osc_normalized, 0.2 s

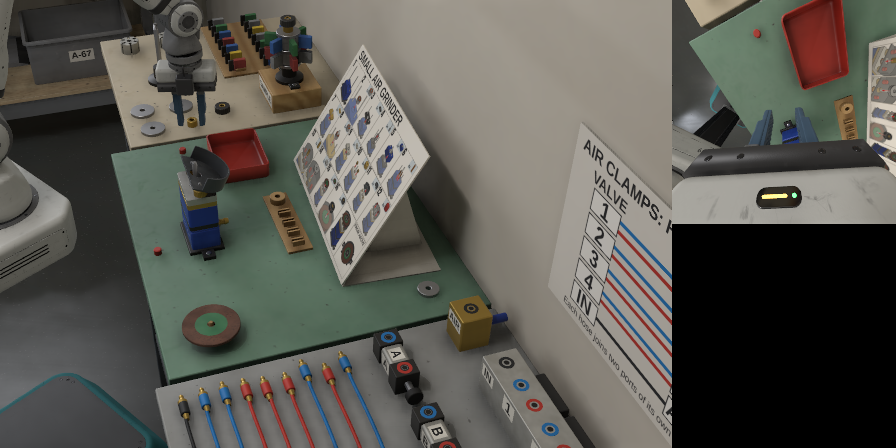R 449 -117 163, 0 -1 -100, 69 -73 1, 32. Base. Camera -528 -1378 1128, 59 52 -62, 67 -74 1

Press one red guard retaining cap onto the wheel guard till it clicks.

[0.117, 0.221, -0.163, 0.009, 0.001, 0.144, 0.43, 0.000, 0.000, 0.000]
